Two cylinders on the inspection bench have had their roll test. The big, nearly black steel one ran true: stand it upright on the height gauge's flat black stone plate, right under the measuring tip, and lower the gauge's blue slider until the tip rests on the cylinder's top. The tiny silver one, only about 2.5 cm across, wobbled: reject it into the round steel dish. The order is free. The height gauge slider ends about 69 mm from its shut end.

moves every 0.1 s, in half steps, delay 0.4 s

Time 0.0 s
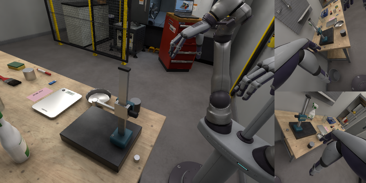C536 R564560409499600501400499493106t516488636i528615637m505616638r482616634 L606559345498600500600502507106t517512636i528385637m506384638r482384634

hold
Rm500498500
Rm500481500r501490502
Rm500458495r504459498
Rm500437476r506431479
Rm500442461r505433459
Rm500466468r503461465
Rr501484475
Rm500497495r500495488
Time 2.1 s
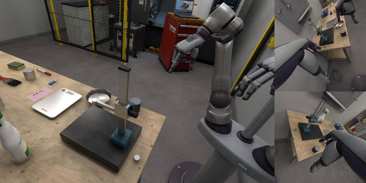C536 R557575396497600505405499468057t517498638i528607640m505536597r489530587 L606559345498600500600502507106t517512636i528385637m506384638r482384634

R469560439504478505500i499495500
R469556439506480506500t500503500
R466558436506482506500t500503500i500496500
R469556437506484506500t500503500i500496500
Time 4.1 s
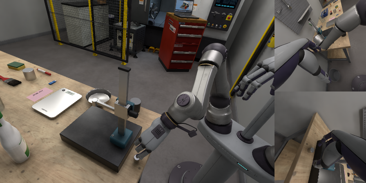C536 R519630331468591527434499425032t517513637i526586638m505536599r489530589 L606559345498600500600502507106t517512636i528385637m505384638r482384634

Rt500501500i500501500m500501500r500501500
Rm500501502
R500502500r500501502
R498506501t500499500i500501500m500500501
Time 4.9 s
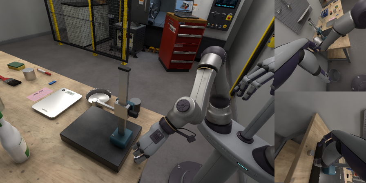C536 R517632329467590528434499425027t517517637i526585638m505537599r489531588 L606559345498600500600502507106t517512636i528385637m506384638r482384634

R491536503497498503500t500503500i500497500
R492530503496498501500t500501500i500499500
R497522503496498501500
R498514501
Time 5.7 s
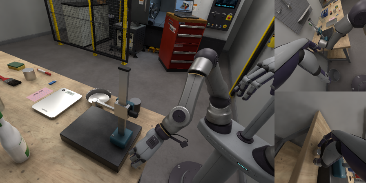C536 R514643330463590523436493424024t517519637i525583638m505536599r489531588 L606559345498600500600502507106t517512636i528385637m506384638r482384634

Rt500505500
Rt500505500i500495500
Rt500505500i500495500
Rt500505500i500495500
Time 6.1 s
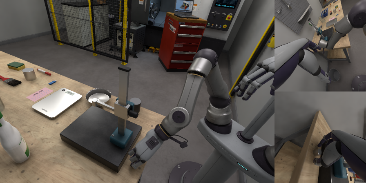C536 R514644330463590522436493424020t517522637i525580638m506536599r489531588 L606559345498600500600502507106t517512636i528385637m505384638r482384634

Rt500505500i500495500
Rt500505500i500495500
Rt500505500i500495500
Rt500503500i500495500
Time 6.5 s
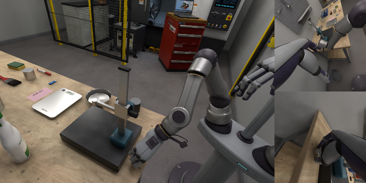C536 R514644330463590522436493424011t517528637i524574638m506536599r489531588 L606559345498600500600502507106t517512636i528385637m506384638r482384634

Rt500505499i500496499m500500499r500499499
Rt500510497i499492497m500498495r500499496
Rt501514495i499488495r500498495
Rt502513496m500498495r500499495
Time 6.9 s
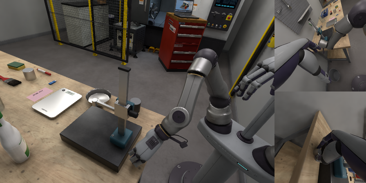C536 R514644330463590522436493424005t517532638i524570639m506536599r489531588 L606559345498600500600502507106t517512636i528385637m506384638r482384634

Rt503513496i499486495m500498495r500499495
Rt503513497i499486496m500498495r500499495
Rm500498495r500499495
Rm500499495r500499495
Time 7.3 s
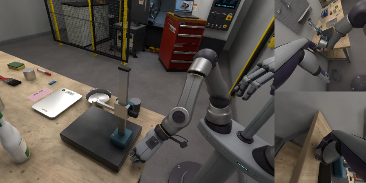C536 R514644330463590522436493424002t516534636i524569638m505535594r489529583 L606559345498600500600502507106t517512636i528385637m505384638r482384634

Rm500499495r500499495
R500498500m500499495r500500495
R501488502m500499495r500500496
R501476502
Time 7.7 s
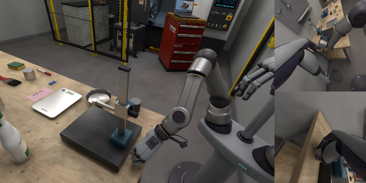C536 R514644330463590522436493424001t516533637i524569638m506532587r489528577 L606559345498600500600502507106t517512636i528385637m505384638r482384634

R505458502m500500496r500500498
R508444505
R512440515
R517448524
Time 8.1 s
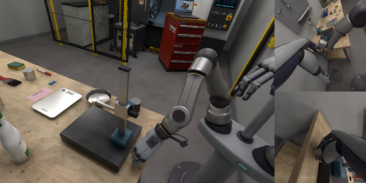C536 R515641331463590522436493423000t516533637i524569638m505531581r489528572 L606559345498600500600502507106t517512636i528385637m506384638r482384634

R528458543
R538464563
R536470576
R529476581500502500500
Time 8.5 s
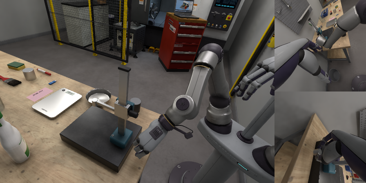C536 R517629334463590522436492424000t516533637i524569638m505531579r489528570 L606559345498600500600502507106t517512636i528385637m506384638r482384634

R513482576
R493486562502504499500
R474488558
R461490557499504498500
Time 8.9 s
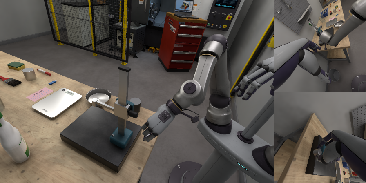C536 R525622349462590522436492424000t516533637i524569638m505531579r489528570 L606559345498600501600502507106t517512636i528385637m505384638r482384634

R453492559499504498500t504514496
R450490563502506499500
R450492567501506502500
R449496565501506502500
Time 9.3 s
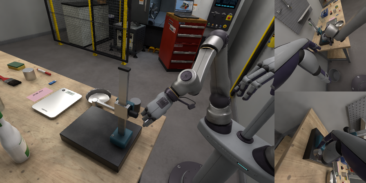C536 R521619362463590523434492425000t516533637i524569638m506531579r489528570 L606559345498600500600502507106t517512636i528385637m506384638r482384634

R447498566500506500500
R451498558500506500500
R446500558500508500500
R443502555502508499500
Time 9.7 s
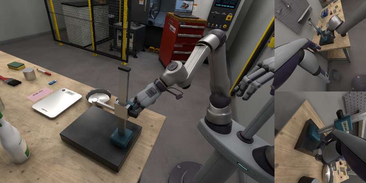C536 R510618377464590525431492428000t516534637i524569638m506531579r489528570 L606559345498600500600502507106t517512636i528385637m505384638r482384634

R441504553503508501500
R436502553501510502500
R435504549500510500500
R433506550501510502500
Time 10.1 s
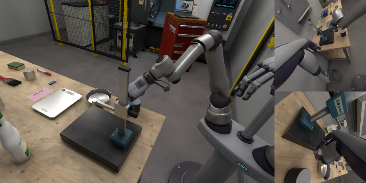C536 R499618390466590526427493432000t516534637i524569638m506531579r489528570 L606559345498600500600502507106t517512636i528385637m505384638r482384634

R434508547501510502500
R435508545501510502500
R438510541501510502500
R440512541500512500500
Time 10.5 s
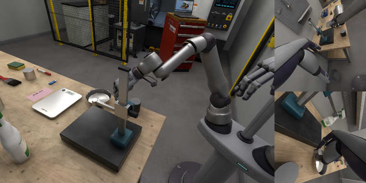C536 R485620402468590529423493437000t516534637i524569638m506531579r489528570 L606559345498600500600502507106t517512636i528385637m506384638r482384634

R443518537500514500500
R446526534503514501500
R448540532503514501500
R452550526501514502500
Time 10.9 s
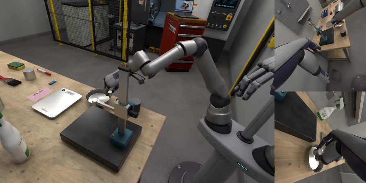C536 R472622412470590531418492443000t516534637i524569638m505531579r489528570 L606559345498600500600502507106t517512636i528385637m505384638r482384634

R459552521501512502500
R470542517501510502500
R481528511
R487516505500504500500
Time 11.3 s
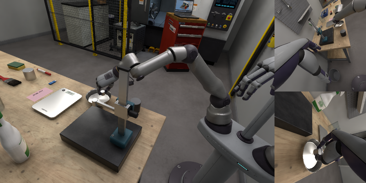C536 R462631419474590535412493453000t517534637i524569638m506531579r489528570 L606559345498600500600502507106t517512636i528385637m505384638r482384634

R494506500
hold
R501498502501500502500t504513497i499485495
hold
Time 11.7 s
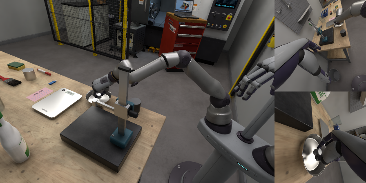C536 R457637422476590536410493457000t517534637i524569638m506531579r489528570 L606559345498600500600502507106t517512636i528385637m505384638r482384634

hold
R499504498
R499508498
R500512500
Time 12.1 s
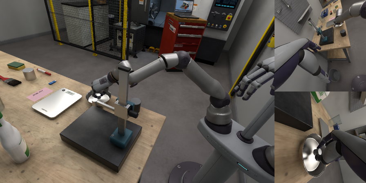C536 R457638422475590536410492458000t517533637i524569638m506531579r489528570 L606559345498600500600502507106t517512636i528385637m505384638r482384634

R501514502
R501512502
R500510500
hold
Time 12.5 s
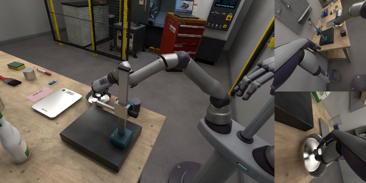C536 R457639422475590536410492458001t518533637i524569638m505531579r489528570 L606559345498600500600502507106t517512636i528385637m505384638r482384634

hold
Rt502510497i499490496
Rt501504499i500496499
Rt500499500i500501500
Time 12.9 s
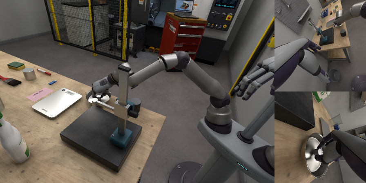C536 R457640422475590536410492458000t517533637i524568638m506531579r489528570 L606559345498600500600502507106t517512636i528385637m506384638r482384634

Ri500501500
Rt500498500i500502500
Rt500498500i500502500
Rt501494500i501506500m500500503r500500503
Rt500488500i501513500m500502510r500501510
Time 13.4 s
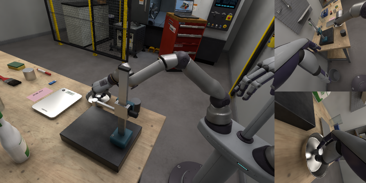C536 R457641422475590536410492458003t517531637i524570638m505531579r489528570 L606559345498600500600502507106t517512636i528385637m506384638r482384634

Rt501486499i502516500m500502510r500501512
Rt501487499i501512500m500503510r500502510
Rt501491499i500502500m500503510r500502508
Ri500497500
Rt501500500i500499500m500502505r500501504
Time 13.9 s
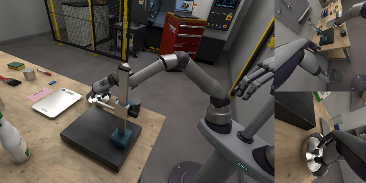C536 R457641422475590536410492458020t516521637i525582638m506533587r489528579 L606559345498600500600502507106t517512636i528385637m506384638r482384634

Rt501510501i500495500m500500501r500500499
Rt501516500i499491499m500498495r500499495
Rt501516499i499489498
R500500500i499491498m500498495r500499495
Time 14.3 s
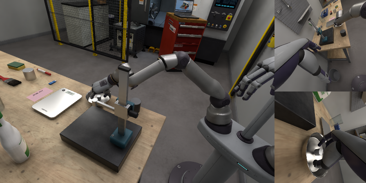C536 R457641422475590536410492458030t516514636i526585638m506536597r489530587 L606559345498600500600502507106t517512636i528385637m505384638r482384634

R500492500t501501500i500497500m500498495r500499495
R500480500t500497501i500501501m500499495
R500460500t500494501i501504501m500500499r500499500
R501444502t500494501i501505501m500502506r500501506
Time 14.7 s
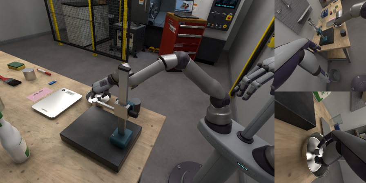C536 R457641422475590536410492458007t517530635i525574636m506534592r489529582 L606559345498600500600502507106t517512636i528385637m506384638r482384634

R504436501t500489501i501511501m500503510r500502509
R512432504t500496501i501504501m500503508
R529434511t500493500i501506500
R544438516t500499500i500501500
